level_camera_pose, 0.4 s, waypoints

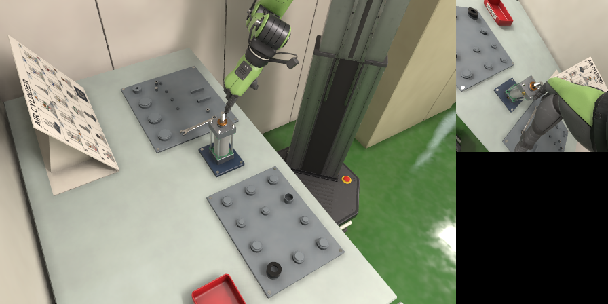R 57 697 776, 1 93 36, -74 25 -62, 68, tips 15 -12 123, 16 98 125, 6 44 74, -10 40 66. Base. Camera 881, 2 77 64, 100 -3 0
R514674444501593536426525438068t500500500i500500500m500500500r500500500 B500500500

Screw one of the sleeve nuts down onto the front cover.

R514673445500594535426523437065t500500501i500494501m500500501
